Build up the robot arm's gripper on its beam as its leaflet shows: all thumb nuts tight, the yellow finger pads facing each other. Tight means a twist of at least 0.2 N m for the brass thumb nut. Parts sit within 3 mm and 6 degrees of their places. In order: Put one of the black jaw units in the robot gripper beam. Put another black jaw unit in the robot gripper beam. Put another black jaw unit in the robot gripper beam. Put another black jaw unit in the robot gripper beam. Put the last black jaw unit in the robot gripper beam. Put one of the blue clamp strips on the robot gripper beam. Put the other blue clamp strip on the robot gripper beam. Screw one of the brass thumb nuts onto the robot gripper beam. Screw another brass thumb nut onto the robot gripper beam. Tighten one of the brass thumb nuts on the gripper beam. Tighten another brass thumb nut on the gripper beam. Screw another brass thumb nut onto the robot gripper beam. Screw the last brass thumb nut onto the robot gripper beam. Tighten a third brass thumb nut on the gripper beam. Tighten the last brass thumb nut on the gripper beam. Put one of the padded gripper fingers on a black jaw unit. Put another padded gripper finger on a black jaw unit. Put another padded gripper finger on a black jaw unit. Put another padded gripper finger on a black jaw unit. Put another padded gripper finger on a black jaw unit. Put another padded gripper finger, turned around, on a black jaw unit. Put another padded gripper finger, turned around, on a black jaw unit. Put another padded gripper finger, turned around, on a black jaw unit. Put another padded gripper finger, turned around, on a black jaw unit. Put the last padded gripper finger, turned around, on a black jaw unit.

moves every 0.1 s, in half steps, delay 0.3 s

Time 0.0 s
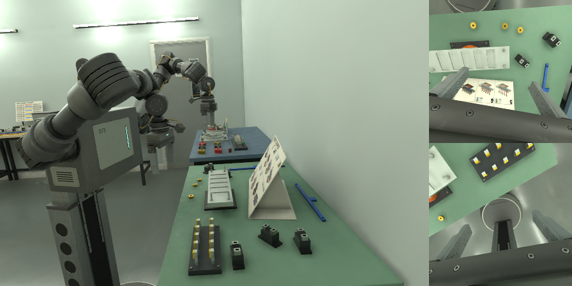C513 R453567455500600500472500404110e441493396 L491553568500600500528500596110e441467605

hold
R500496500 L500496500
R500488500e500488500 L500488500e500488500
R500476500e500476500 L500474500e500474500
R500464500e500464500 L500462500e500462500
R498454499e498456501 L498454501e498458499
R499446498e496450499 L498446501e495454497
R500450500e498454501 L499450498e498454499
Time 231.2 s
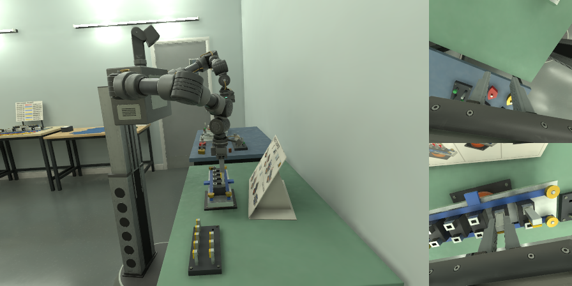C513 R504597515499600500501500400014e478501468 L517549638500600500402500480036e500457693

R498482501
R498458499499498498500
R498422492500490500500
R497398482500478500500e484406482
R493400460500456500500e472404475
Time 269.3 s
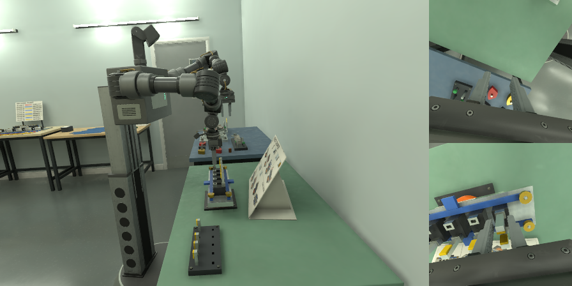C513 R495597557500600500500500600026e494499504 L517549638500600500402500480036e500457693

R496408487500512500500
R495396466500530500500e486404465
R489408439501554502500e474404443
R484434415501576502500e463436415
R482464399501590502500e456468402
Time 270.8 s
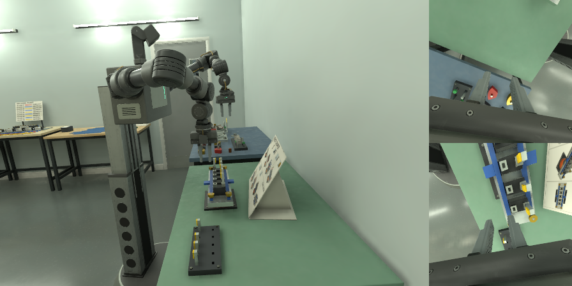C513 R486580503500600501599500486026e466485455 L517549638500600500402500480036e500457693

R482572393498598501500
R483582395499596498500
R483590403499588498500
R484596413499578498500
R491590440499556498500e490542501
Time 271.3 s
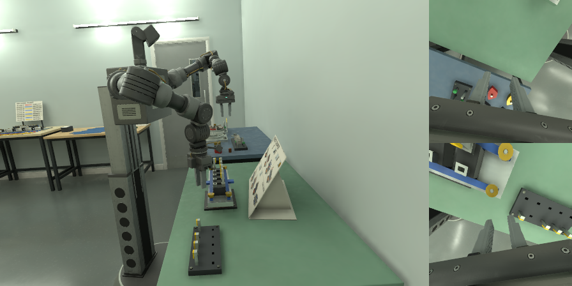C513 R482598475499600500551501414026e446497440 L517549638500600500402500480036e500457693

R498582469499530498500
R502564491499510498500
R501546502500502500500
R503528503
hold
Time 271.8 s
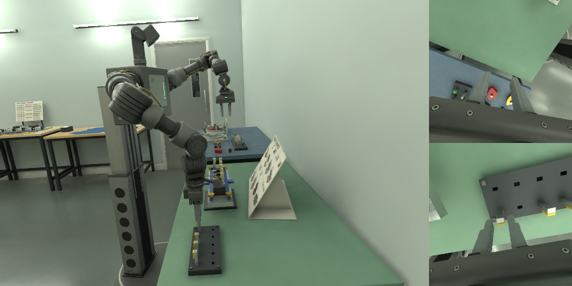C513 R478621458500600500501500400026e438508437 L517549638500600500402500480036e500457693

R500502500
hold
hold
R501500502500500500474
hold
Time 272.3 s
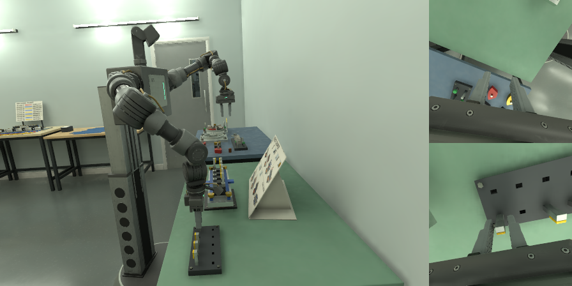C513 R479626458500600500501500400026e440513439 L517549638500600500402500480036e500457693

hold
hold
R500490500
R500474500
R501450510500490500500
R503428526500472500500
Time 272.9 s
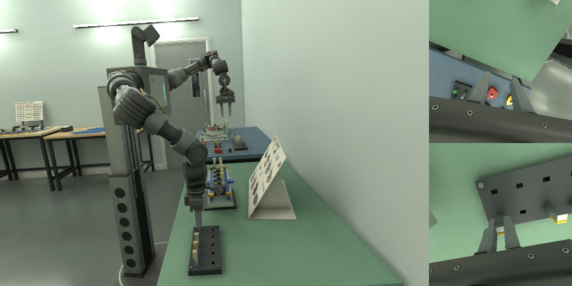C513 R479626458500600500501500400013e440513439 L517549638500600500402500480036e500457693

R509418547498450501500e512454499
R513418567498428501500e531452508
R517426582500412500500
R516438587501408502500
R516446587501406502500
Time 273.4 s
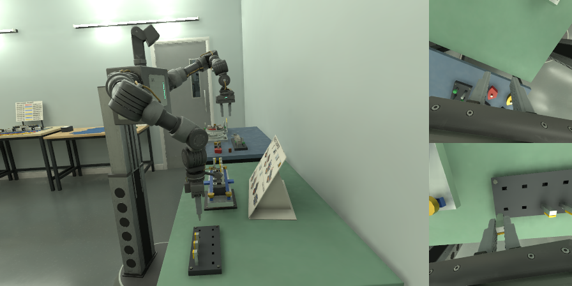C513 R480612463500600500519500402013e439505437 L517549638500600500402500480036e500457693

R516454587501406502500e567468539
R516458587500408500500
R517460589500408500500
R517464589500408500500
R518466586500408500500
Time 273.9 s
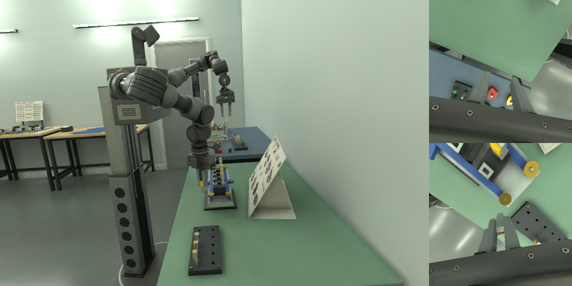C513 R484596485500600500585500447013e452496444 L517549638500600500402500480036e500457693

R518472586500406500500e567474566
R516474587501406502500
R516478587500408500500
R516482587500408500500
R518486586500408500500
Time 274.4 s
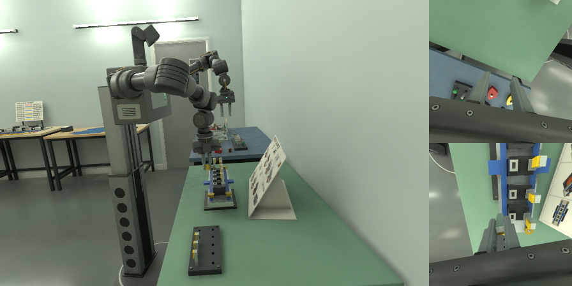C513 R488587508500600500596500528013e470490458 L517549638500600500402500480036e500457692

R519492588502408499500e548486580
R515504583502414499500
R514518573500420500500
R509530554500440500500
R506534529502466499500
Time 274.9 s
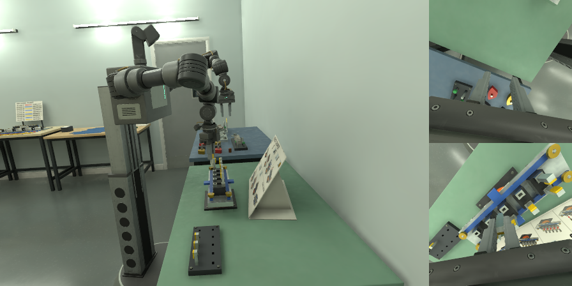C513 R493583531500600500543500590013e484486478 L517549638500600500402500480036e500457692

R501530512502486499500
R500520500
R499514498
R500510500
R501506502
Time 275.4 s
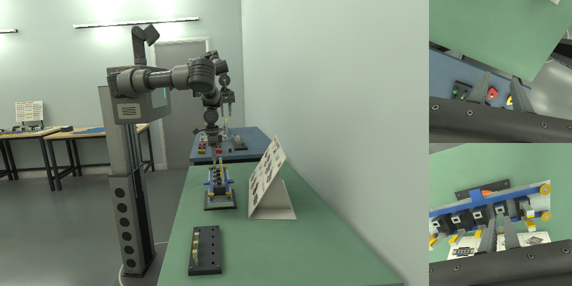C513 R495590543500600500499500600013e490491490 L517549638500600500402500480036e500457692

hold
hold
hold
R498500499
R498504499
